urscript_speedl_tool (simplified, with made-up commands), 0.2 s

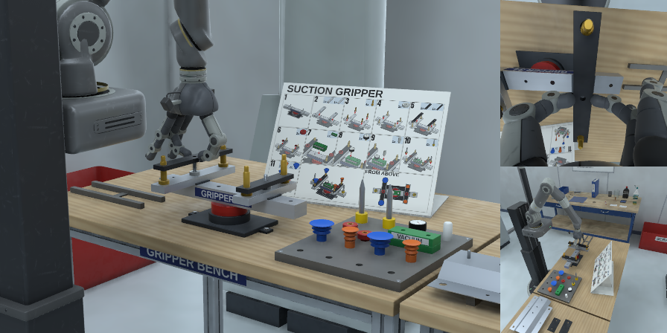R -127 423 1823, 0 100 0, -79 0 61, 25, tips 0 -26 157, 30 108 170, 0 22 159, -30 96 176. Base. Camera 555, 0 24 97, 100 1 0

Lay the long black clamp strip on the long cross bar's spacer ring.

speedl(in_tool([-0.001, 0.000, 0.022, 0.00, 0.00, 0.00]), a=5)
rq_move(238)
set_thumb([0.000, 0.000, 0.000])
set_index([0.000, 0.000, 0.000])
set_middle([0.000, 0.000, 0.000])
set_ring([0.000, 0.000, 0.000])
set_base([0.000, 0.000, 0.00])
